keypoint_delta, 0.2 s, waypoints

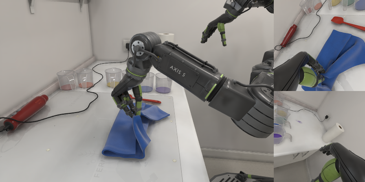R 381 146 949, 0 100 0, -61 0 79, 96, tips 15 -12 123, 21 106 124, 4 106 125, -13 107 122, -28 104 102. L -8 299 515, 23 96 -16, 79 -28 -55, 1, tips 13 -35 125, 23 -50 125, 7 -51 126, -10 -43 56, -22 -42 51. Camera 1281, 0 40 92, 100 0 0

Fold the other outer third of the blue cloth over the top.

R500500500501500500501500500 L475505508509495493517495487t504477492i497509497m499508496r500500500l500500500
